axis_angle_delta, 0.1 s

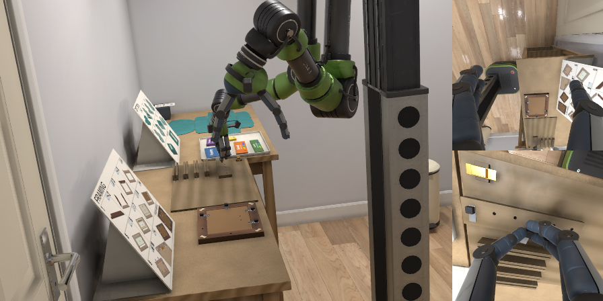R 400 -462 861, -1 1 -100, -31 95 1, 2, tips 0 -10 145, 12 6 145, -12 13 146. L 358 496 1192, 2 2 -100, 99 -14 2, 126, tips 0 75 145, 12 -74 147, -12 -74 147. Base. Camera 447 1669 1502, -3 -96 -28, -99 6 -11

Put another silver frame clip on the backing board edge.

right position: 0.7 5.8 0.0; rotation: 0.00 0.01 -1.00 9.5; gripper: 0.0; thumb: 0.0 0.2 -0.1; index: 0.0 0.0 0.0; middle: 0.0 -0.5 -0.2
left position: 0.0 0.0 0.0; rotation: -0.99 0.15 -0.05 0.1
base: 0.0 0.0 0.0
